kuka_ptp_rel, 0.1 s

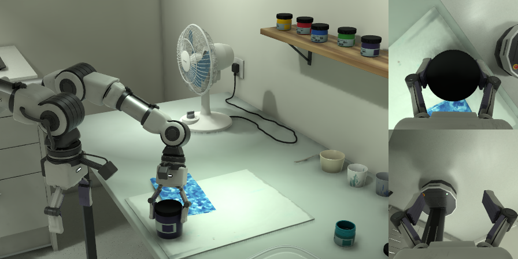R joints 134 0 56 0 -77 0, 679 -249 240, 0 0 -100, 0 -100 0, 96. L joints 110 -6 45 29 -63 -93, 738 96 55, 3 -40 -91, -100 -8 0, 72. Torso joints 513. Camera 1233 -1062 806, -32 87 -37, 94 33 -2

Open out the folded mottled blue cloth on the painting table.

R: PTP_REL {A1 0.04, A2 0.00, A3 0.07, A4 0.00, A5 0.04, A6 0.00}
L: PTP_REL {A1 0.61, A2 0.12, A3 0.70, A4 0.04, A5 0.24, A6 0.28}
L: GRIP(63.0)
